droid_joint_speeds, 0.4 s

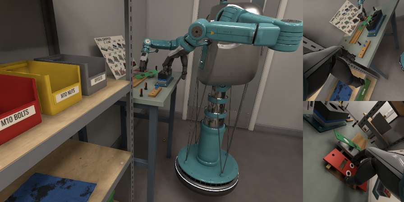R joints 51 32 -40 69 82 -76 -66, 534 -210 875, 1 2 -100, 16 99 2, 51, tips 15 15 124, 24 81 125, 7 81 125. L joints 115 119 -112 136 93 -58 -22, 289 379 1003, 0 0 -100, -80 60 0, 70, tips 15 -4 124, 21 -89 125, 4 -89 125. Torso joints 341. Base. Camera 289 1226 1210, 11 -92 -37, -99 -13 3

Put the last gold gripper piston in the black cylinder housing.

[0.00, 0.04, 0.02, 0.04, 0.02, -0.03, 0.01, 0.63, 0.002, 0.003, 0.001, 0.000, 0.000, 0.000, 0.000, 0.000, 0.000, 0.00, 0.01, 0.00, 0.00, 0.00, 0.00, 0.00, 0.27, 0.000, 0.000, 0.000, 0.000, 0.000, 0.000, 0.000, 0.000, 0.000, 0.000, 0.000, 0.000, 0.000]
